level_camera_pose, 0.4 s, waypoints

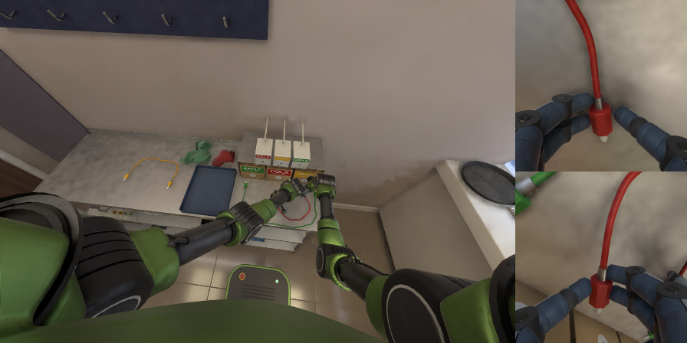R 256 898 458, -40 92 3, -56 -22 -80, 12, tips 0 -16 144, 12 13 146, -12 13 147. L 105 931 397, 0 99 16, -96 5 -29, 21, tips 0 21 146, 12 -17 147, -12 -17 147. Base. Camera 950, 0 83 56, 100 0 0
R564725364460592503444478420012t500500500i500500500m500500500 L526733349500599516404505471021t500500500i500500500m500500500 B500500500

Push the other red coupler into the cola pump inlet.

R564725365460592503444478420000t500519492i500485494m500483493 L527734349501599516404506471001t500498499i500508500m500503500
